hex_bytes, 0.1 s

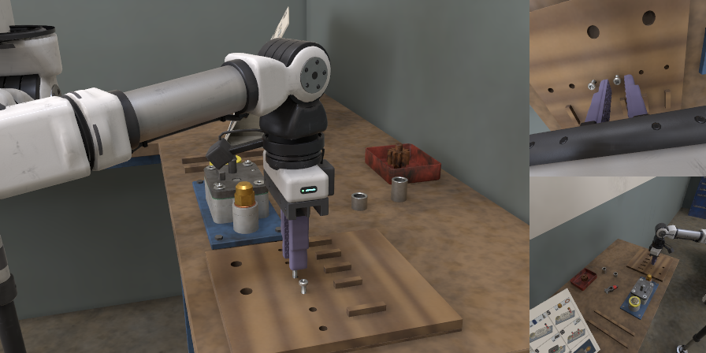R 26 335 603, 0 100 0, -24 0 97, 20. Base. Camera 383, -1 36 93, 100 3 0

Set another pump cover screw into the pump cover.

80080181A800800800D20800800800
